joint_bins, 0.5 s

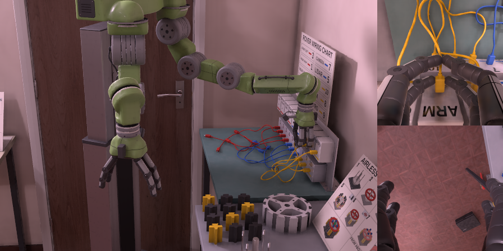R joints 63 5 88 23 111 158 44, 297 -617 297, 0 0 -100, 100 7 0, 126, tips 18 -74 147, 18 74 147, -18 74 147, -18 -74 147. L joints -4 33 38 27 39 -121 -18, 651 164 157, 0 5 -100, -45 89 4, 0, tips 18 9 144, 18 -5 143, -18 -14 146, -18 14 146. Torso joints 821. Base. Camera 847 -1629 918, -33 87 -37, 93 36 1

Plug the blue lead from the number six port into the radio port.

127 128 128 128 128 128 129 255 128 128 128 128 128 128 128 128 128 128 128 128 128 130 126 127 127 129 127 44 128 131 128 128 124 129 128 125 129 128 131 129 128 128 128 128
